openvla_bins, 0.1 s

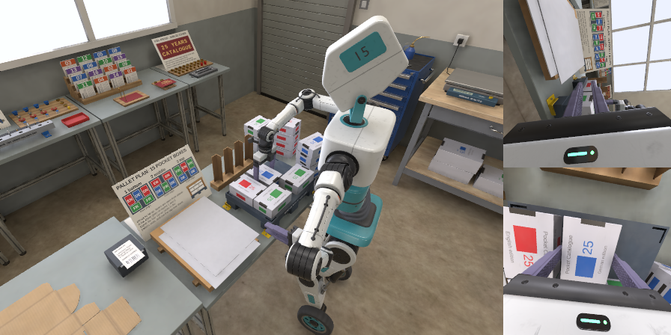R 66 42 1514, 0 77 64, 65 -48 58, 115. L 72 254 1210, -73 -28 62, -13 -83 -54, 20. Base. Camera 1122, 0 -77 -64

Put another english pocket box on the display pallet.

128 123 123 128 128 128 250 128 128 128 128 128 128 41 128 128 128
